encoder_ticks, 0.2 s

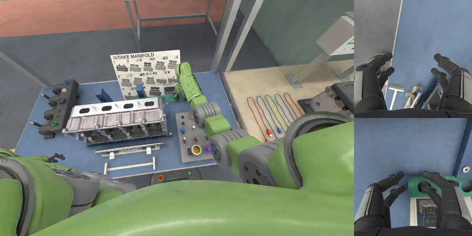R joints -8 29 25 35 145 109 64, 621 -117 2, 0 0 -100, 2 100 0, 36, tips 18 -26 147, 18 26 146, -18 26 147, -18 -26 147. L joints 68 -9 48 74 119 149 -113, 232 570 67, 0 0 -100, 96 27 0, 88, tips 18 52 147, 18 -52 147, -18 -52 147, -18 52 147. Torso joints 641. Base. Camera 96 -7 748, 45 -7 -89, -14 -99 0
1953,2382,2337,2443,3702,3284,2781,36,18,-26,147,18,26,146,-18,26,147,-18,-26,147,2823,1941,2598,2891,3406,3741,757,88,18,52,147,18,-52,147,-18,-52,147,-18,52,147,641,0,0,2048

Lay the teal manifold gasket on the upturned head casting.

1958,2385,2329,2440,3707,3274,2781,36,18,-26,147,18,26,146,-18,25,147,-18,-25,147,2823,1941,2598,2891,3406,3741,757,88,18,52,147,18,-52,147,-18,-52,147,-18,52,146,641,0,0,2048
